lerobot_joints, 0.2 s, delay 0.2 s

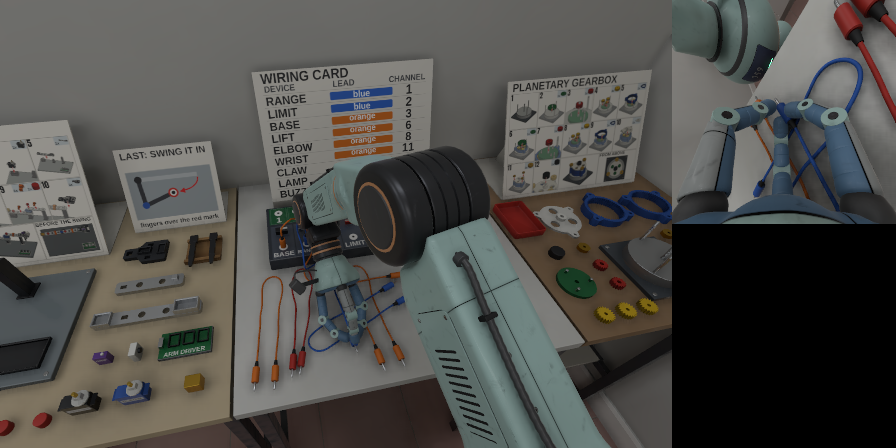R joints -15 43 83 3 99 6, 329 113 15, -82 -13 -56, 55 8 -83, 11, tips 0 -19 147, 11 3 143, -11 2 143. Torso joints 146. Base. Camera 62 195 598, 68 -13 -72, -19 -98 0
{"j1.pos": -14.5, "j2.pos": 43.0, "j3.pos": 82.6, "j4.pos": 2.5, "j5.pos": 99.0, "j6.pos": 5.9, "grip.pos": 8, "thumb_x.pos": 0.0, "thumb_y.pos": -18.8, "thumb_z.pos": 146.9, "index_x.pos": 10.6, "index_y.pos": 3.1, "index_z.pos": 143.3, "middle_x.pos": -10.9, "middle_y.pos": 1.5, "middle_z.pos": 143.5, "t1.pos": 146.4, "forward.pos": 0.0, "left.pos": 0.0, "turn_left.pos": 0.0}

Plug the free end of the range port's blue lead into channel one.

{"j1.pos": -15.1, "j2.pos": 40.3, "j3.pos": 82.8, "j4.pos": 1.8, "j5.pos": 99.0, "j6.pos": 7.2, "grip.pos": 8, "thumb_x.pos": 0.0, "thumb_y.pos": -18.9, "thumb_z.pos": 146.2, "index_x.pos": -10.7, "index_y.pos": 2.6, "index_z.pos": 131.1, "middle_x.pos": 10.8, "middle_y.pos": 2.3, "middle_z.pos": 131.5, "t1.pos": 146.4, "forward.pos": 0.1, "left.pos": 0.0, "turn_left.pos": 0.0}
